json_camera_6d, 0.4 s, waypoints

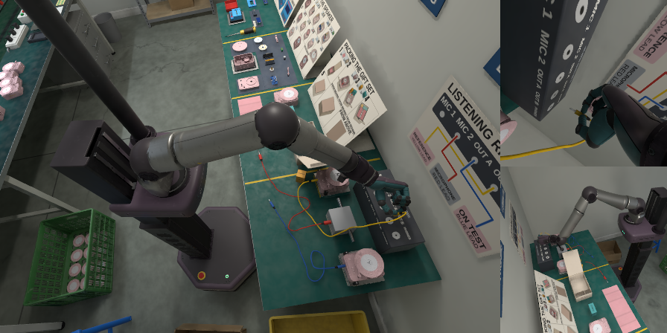R 460 150 776, 28 92 -26, 95 -23 22, 0, tips 19 36 107, 21 54 108, 7 45 63, -10 43 56, -22 42 51. Base. Camera 997, -11 -49 -87
{"arm": {"position": [0.460, 0.150, 0.776], "rotation": [-0.143, 0.304, 0.942, 0.948, -0.230, 0.218], "gripper": 0.000, "thumb": [0.019, 0.036, 0.107], "index": [0.021, 0.054, 0.108], "middle": [0.007, 0.045, 0.063], "ring": [-0.010, 0.043, 0.056], "little": [-0.022, 0.042, 0.051]}, "base": [0.000, 0.000, 0.000]}

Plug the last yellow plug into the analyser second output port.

{"arm": {"position": [0.462, 0.150, 0.776], "rotation": [-0.150, 0.312, 0.938, 0.945, -0.232, 0.229], "gripper": 0.000, "thumb": [0.021, 0.045, 0.102], "index": [0.021, 0.045, 0.103], "middle": [0.007, 0.045, 0.063], "ring": [-0.010, 0.043, 0.056], "little": [-0.021, 0.042, 0.052]}, "base": [0.000, 0.000, 0.000]}
